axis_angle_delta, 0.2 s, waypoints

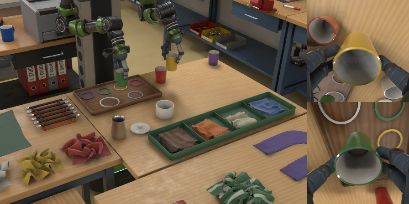R 431 -127 133, 0 7 -100, -100 8 0, 51, tips 0 -35 145, 12 34 146, -12 33 146. L 460 136 164, 2 -6 -100, 97 23 0, 52, tips 0 35 145, 12 -34 147, -12 -34 147. Base. Camera 2008 -921 1003, -74 45 -50, 52 86 1

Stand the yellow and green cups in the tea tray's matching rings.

right position: -2.4 -2.2 -0.3; rotation: -0.97 0.22 -0.12 0.2; gripper: 3.6; thumb: 0.0 1.3 -0.2; index: 0.0 -1.2 -0.2; middle: 0.0 -1.0 -0.1
left position: -2.1 -5.3 -0.4; rotation: -0.08 0.06 -1.00 3.5; gripper: 3.7; thumb: 0.0 -1.3 -0.2; index: 0.0 1.2 -0.2; middle: 0.0 1.0 -0.1
base: 0.0 0.0 0.0
